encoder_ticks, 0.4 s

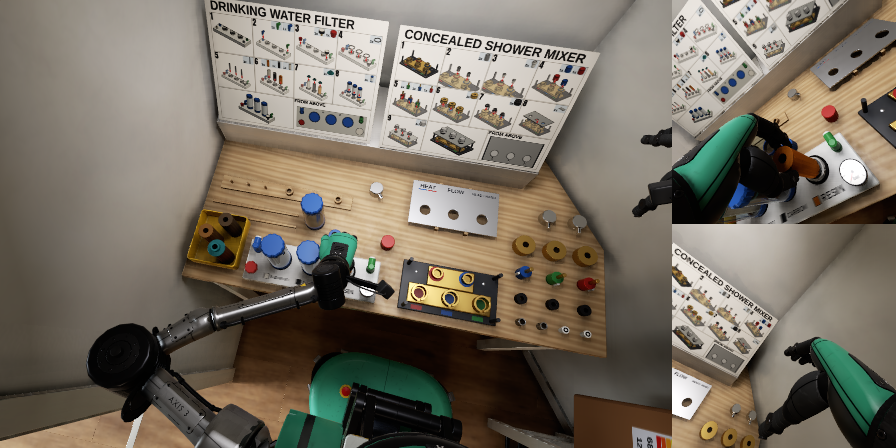R joints -30 138 48 94 94 -54 48, 585 -208 465, 21 0 -98, 98 0 21, 96, tips 15 -12 123, 21 106 124, 4 106 125, -13 107 122, -28 104 102. L joints 69 77 -82 135 42 -68 70, 407 232 149, -3 1 -100, -100 -6 3, 30, tips 15 -23 124, 24 -67 125, 6 -68 126, -10 -43 56, -22 -42 51. Torso joints 328. Base. Camera 204 191 1023, 30 9 -95, 25 -97 -1
1702,3615,2598,3120,3118,1438,2598,96,15,-12,123,21,106,124,4,106,125,-13,107,122,-28,104,102,2833,2925,1110,3580,2522,1271,2849,30,15,-23,124,24,-67,125,6,-68,126,-10,-43,56,-22,-42,51,328,0,0,2048

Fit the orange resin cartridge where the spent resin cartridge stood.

1701,3616,2598,3120,3118,1438,2598,96,15,-12,123,21,106,124,4,106,125,-13,107,122,-28,104,102,2803,2915,1093,3565,2470,1294,2871,15,16,-40,120,23,-60,124,6,-60,123,-10,-43,55,-22,-42,51,328,0,0,2048
